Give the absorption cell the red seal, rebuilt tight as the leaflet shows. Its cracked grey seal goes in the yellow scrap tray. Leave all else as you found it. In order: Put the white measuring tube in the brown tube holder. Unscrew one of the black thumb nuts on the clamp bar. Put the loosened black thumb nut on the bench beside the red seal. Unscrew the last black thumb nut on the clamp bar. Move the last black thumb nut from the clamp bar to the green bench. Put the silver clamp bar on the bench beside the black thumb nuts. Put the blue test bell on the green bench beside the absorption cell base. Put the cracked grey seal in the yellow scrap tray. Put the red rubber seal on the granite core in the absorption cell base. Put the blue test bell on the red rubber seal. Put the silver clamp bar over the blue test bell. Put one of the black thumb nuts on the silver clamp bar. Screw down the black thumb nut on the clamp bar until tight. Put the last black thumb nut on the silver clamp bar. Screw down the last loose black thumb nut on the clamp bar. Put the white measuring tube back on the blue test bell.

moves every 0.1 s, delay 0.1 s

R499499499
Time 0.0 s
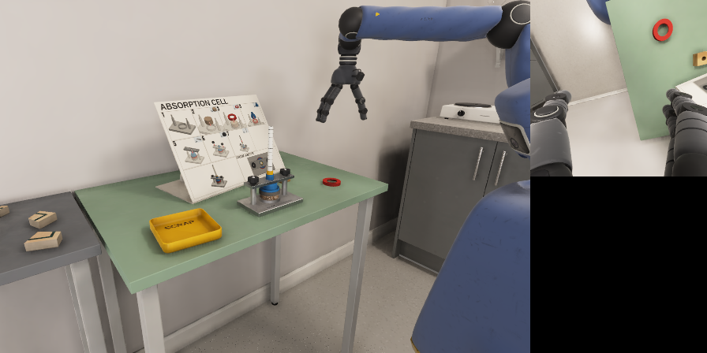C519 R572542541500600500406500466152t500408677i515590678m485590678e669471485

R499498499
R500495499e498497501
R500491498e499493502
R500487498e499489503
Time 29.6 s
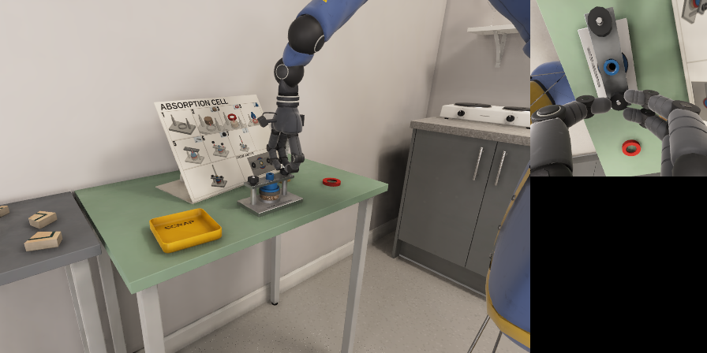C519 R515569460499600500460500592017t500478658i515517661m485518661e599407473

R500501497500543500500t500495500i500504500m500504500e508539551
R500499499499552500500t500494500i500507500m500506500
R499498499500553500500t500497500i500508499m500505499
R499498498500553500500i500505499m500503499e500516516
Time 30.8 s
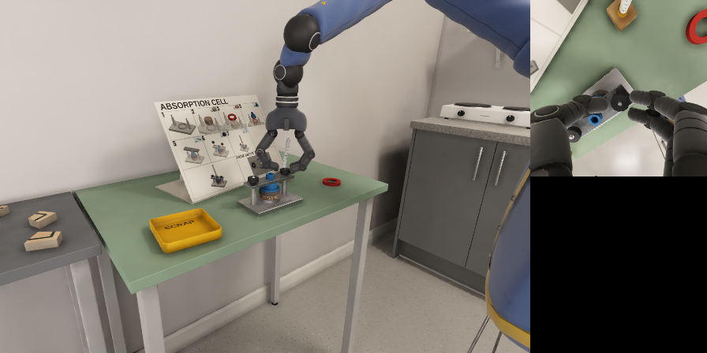C519 R514569460499600500599501486029t500473659i515525660m485525660e604431501

R501500499500550500500
R501499499500550500500
R501499499500550500500e500514510
R501500499500550500500
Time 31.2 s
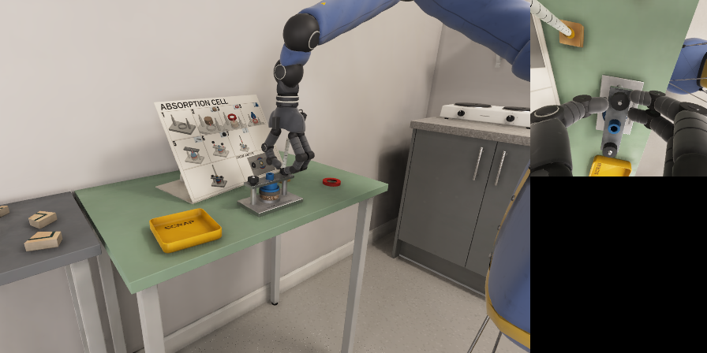C519 R514569461499600500564500423029t500473659i515525660m485525660e605437505

R501499499500550500500e500513508
R501500499500550500500
R501499499500550500500e500514508
R501499498500550500500
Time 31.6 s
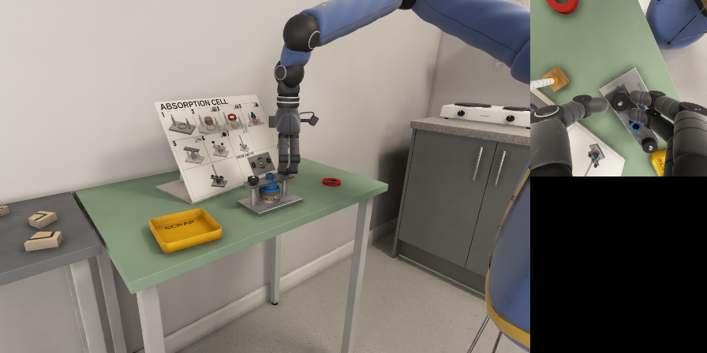C519 R515569461499600500497500400029t500473659i515525660m485525660e605442509

R501499498500550500500e500513507
R501499498500550500500
R500498497500550500500e499513507
R500499497499550500500
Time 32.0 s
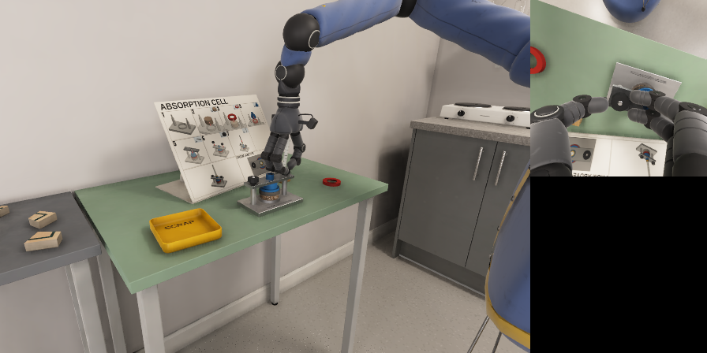C519 R515569461499600500432500427029t500473659i515525660m485525660e605447511

R500500498500550500500e499512506
R500500498500550500500
R500499497500550500500e499511505
R500499498500549500500t500503500i500497500m500497500
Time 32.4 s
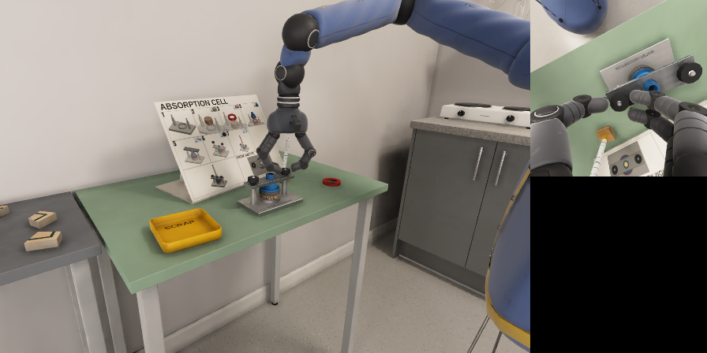C519 R515569460500600500400500491029t500473659i515525660m485525660e605452514

R501500499500535500500t500505500i500495500m500495500e500505502
R501500499500518500500t500505500i500495500m500495500e501497499
R500499498500506500500t500504500i500495500m500495500
Rt500498500i500495500m500495500
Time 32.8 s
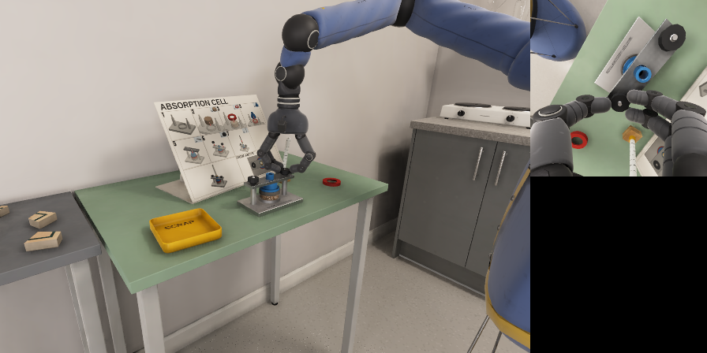C519 R516570460500600500406500533021t500478659i515521660m485521660e605453514

Rt500503497i500496498m500496498
Rt500511493i500491495m500490495
R501499498500498500500t500519489i500485491m500484491
R501499499500484500500t500520488i500483490m500483490
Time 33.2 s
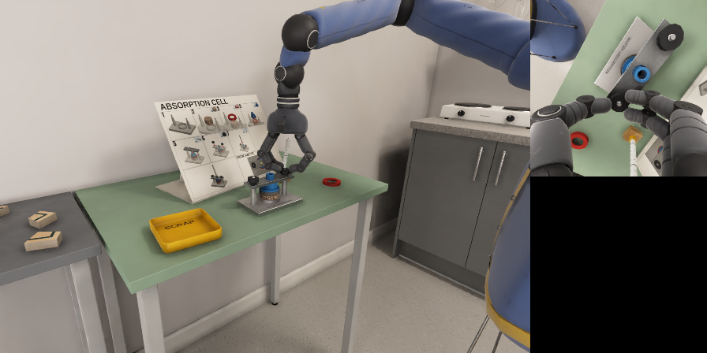C519 R515570460500600500406500533018t500478658i515519660m485519660e604453514

R501499499500465500500t500522488i500481490m500480490e501493497
R501499499500453500500
R500499499501450500500e501489495
R500499500501450500500t500520488i500481489m500480489
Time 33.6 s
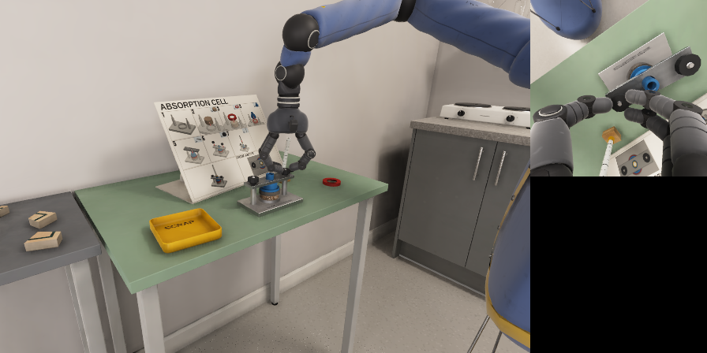C519 R516569460500600500401500484017t500479658i515519661m485520661e605450513

R499499500500450500500t500518489i500482490m500482490e500490495
R499500500500451500500t500517490i500483491
R499499500500451500500t500516490i500484491m500484491e500490494
R499499500500451500500t500516491
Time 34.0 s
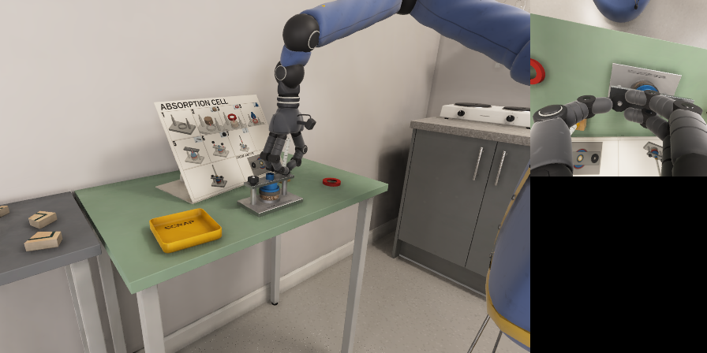C519 R515569461500600500436500423017t500479658i515519661m485519661e605445510

R499499499501450500500i500485491e499489493
R499499499501449500500i500485492m500485492
R499499499500449500500e499488492
R499499499500449500500t500515492
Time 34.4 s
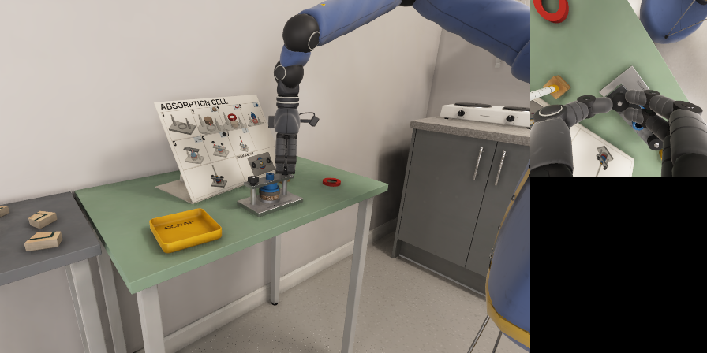C519 R515569461500600500503500400017t500479658i515519661m485519661e604440507

R499499498500448500500e498488491
R499499498500448500500
R499499498500448500500e498488491
R500499498501449500500
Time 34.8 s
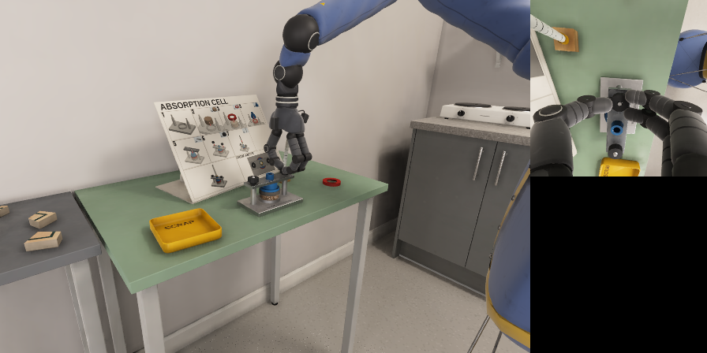C519 R515569461500600500570500429017t500479658i515519661m485519661e604435503

R500500498501448500500e497487489
R500500498500448500500
R500500498500449500500e498488489
R500500497500449500500
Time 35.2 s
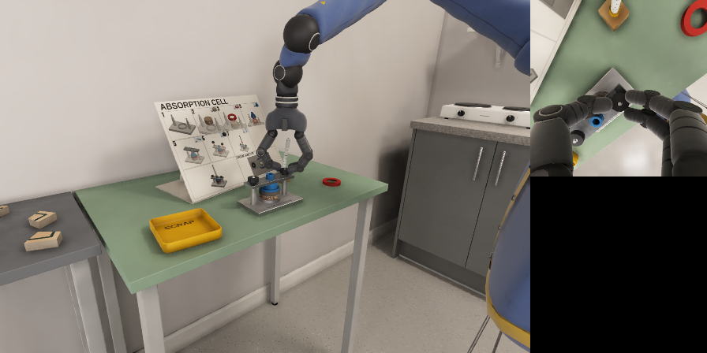C519 R514569460500600500600500495017t500479658i515519661m485519661e603429499

R500500497500448500500e497487487
R500500497500448500500
R500500497501449500500
R500500498500449500500e497488487
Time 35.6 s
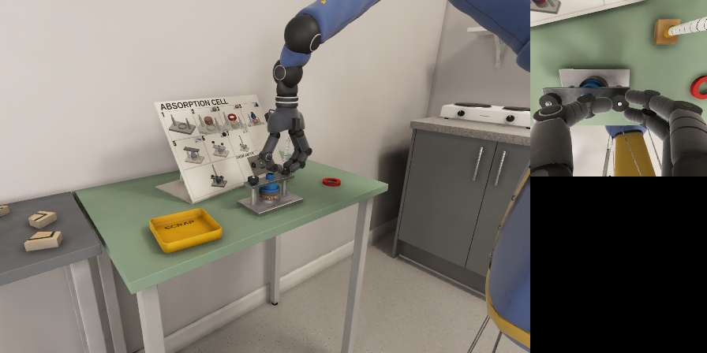C519 R515569460500600500577500564017t500479658i515519661m485519661e602423493

R500499498500448500500
R501499498500448500500
R501499498500449500500e497488486
R501499498500449500500
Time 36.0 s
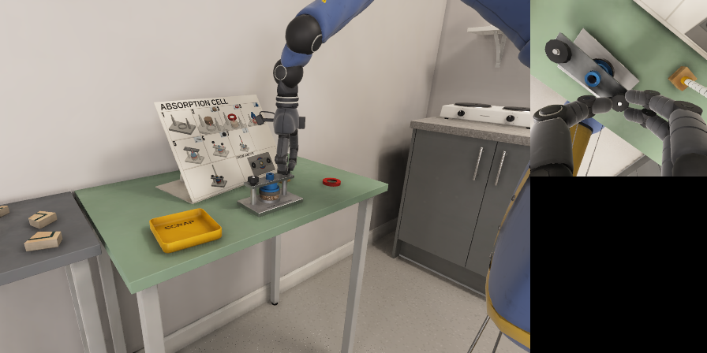C519 R515569460500600500522500597017t500479658i515519661m485519661e601417487

R501499499500452500500t500511494i500489494m500488494
R501499499500470500500t500504498i500496498m500496498
R500499498500493500500t500499500i500501500m500501500e501509510
R500499498500520500500t500498500i500502500m500502500e505525530
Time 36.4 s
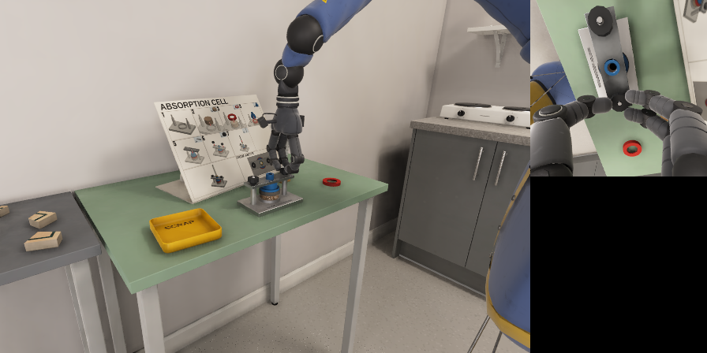C519 R515569460500600500460500592018t500479658i515519661m485519661e600413481

R499499498500541500500t500496500i500504500m500504500
R499499499500552500500t500495500i500505500m500504500
R499498498501553500500t500496500i500505499m500504499
R500498498501553500500
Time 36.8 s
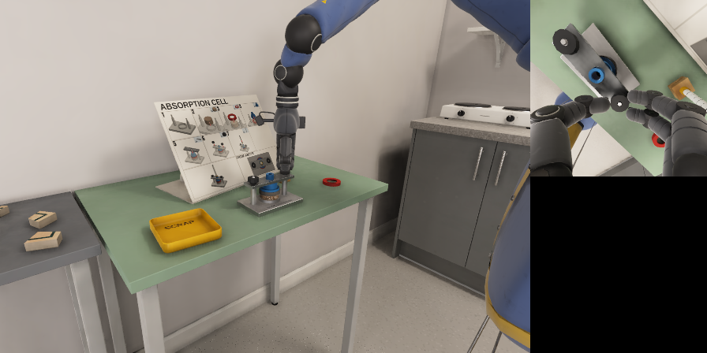C519 R515569460500600500507500600024t500476658i515522661m485523661e602421491

R500499499500552500500e501516514
R499500500500553500500
R499499500500553500500
R499499500500552500500e501515513
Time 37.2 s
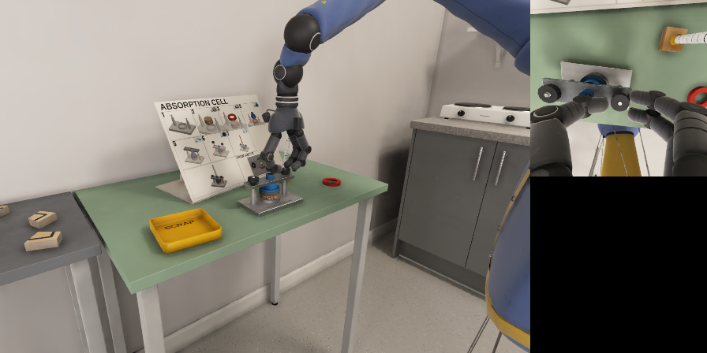C519 R514569460500600500580500559029t500474658i515525660m485525660e603428497

R500499500500551500500
R500499499500550500500
R501499499500550500500e500515511
R501499499500550500500
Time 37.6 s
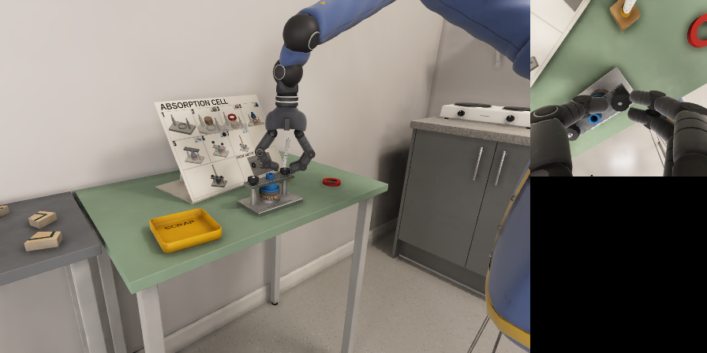C519 R514569460499600500600500490029t500474658i515525660m485525660e604434503

R500499499500550500500
R501500500500550500500e500515509
R501499500500550500500
R501498499500550500500
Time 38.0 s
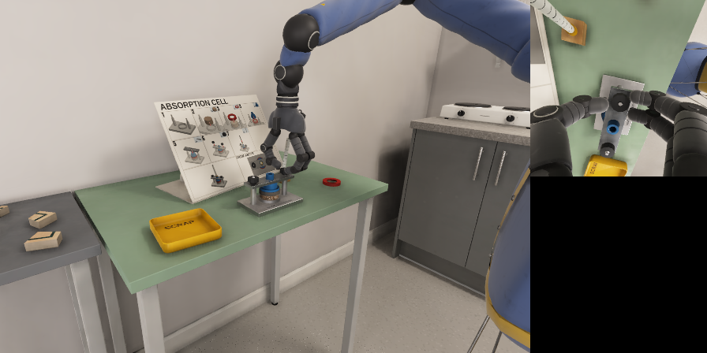C519 R515569461499600500568501427029t500474658i515525660m485525660e605439507

R501499498500550499500e499514508
R501499499500550499500
R501499499500550500500e500512507
R501499499500550500500
